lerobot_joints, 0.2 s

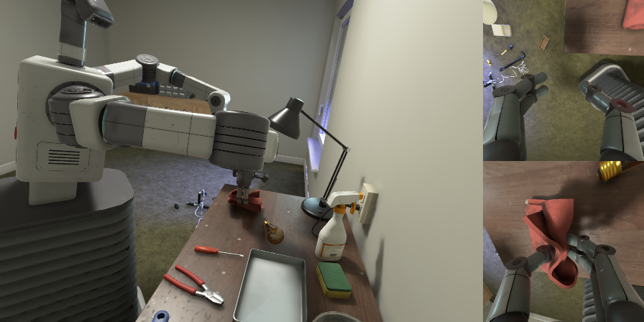R joints 105 53 -110 100 -91 60 2, 561 -200 828, 16 15 -98, -70 -68 -22, 8, tips 0 -16 145, 12 9 146, -12 9 147. L joints 118 29 -118 82 -71 69 -89, 607 98 913, 5 -5 -100, -72 -70 0, 48, tips 0 33 145, 12 -33 147, -12 -32 147. Torso joints 205. Camera 49 -885 1297, 54 77 -35, 83 -54 9
{"right_j1.pos": 104.6, "right_j2.pos": 53.3, "right_j3.pos": -110.4, "right_j4.pos": 99.7, "right_j5.pos": -91.1, "right_j6.pos": 60.2, "right_j7.pos": 2.0, "right_grip.pos": 6, "right_thumb_x.pos": 0.0, "right_thumb_y.pos": -16.0, "right_thumb_z.pos": 145.0, "right_index_x.pos": 11.5, "right_index_y.pos": 9.4, "right_index_z.pos": 145.9, "right_middle_x.pos": -11.5, "right_middle_y.pos": 9.2, "right_middle_z.pos": 147.1, "left_j1.pos": 118.0, "left_j2.pos": 28.8, "left_j3.pos": -118.3, "left_j4.pos": 82.1, "left_j5.pos": -71.1, "left_j6.pos": 69.4, "left_j7.pos": -89.1, "left_grip.pos": 38, "left_thumb_x.pos": 0.0, "left_thumb_y.pos": 33.2, "left_thumb_z.pos": 145.3, "left_index_x.pos": 11.5, "left_index_y.pos": -32.6, "left_index_z.pos": 146.9, "left_middle_x.pos": -11.5, "left_middle_y.pos": -31.7, "left_middle_z.pos": 147.1, "t1.pos": 204.8}

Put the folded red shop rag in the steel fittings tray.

{"right_j1.pos": 104.9, "right_j2.pos": 53.1, "right_j3.pos": -110.4, "right_j4.pos": 99.7, "right_j5.pos": -91.1, "right_j6.pos": 60.9, "right_j7.pos": 2.2, "right_grip.pos": 0, "right_thumb_x.pos": 0.0, "right_thumb_y.pos": 13.5, "right_thumb_z.pos": 129.2, "right_index_x.pos": 11.5, "right_index_y.pos": -12.1, "right_index_z.pos": 134.8, "right_middle_x.pos": -11.5, "right_middle_y.pos": -14.6, "right_middle_z.pos": 134.3, "left_j1.pos": 118.0, "left_j2.pos": 28.8, "left_j3.pos": -118.3, "left_j4.pos": 82.1, "left_j5.pos": -71.1, "left_j6.pos": 69.4, "left_j7.pos": -89.1, "left_grip.pos": 38, "left_thumb_x.pos": 0.0, "left_thumb_y.pos": 33.9, "left_thumb_z.pos": 145.1, "left_index_x.pos": 11.5, "left_index_y.pos": -32.8, "left_index_z.pos": 146.5, "left_middle_x.pos": -11.5, "left_middle_y.pos": -31.6, "left_middle_z.pos": 147.1, "t1.pos": 204.8}
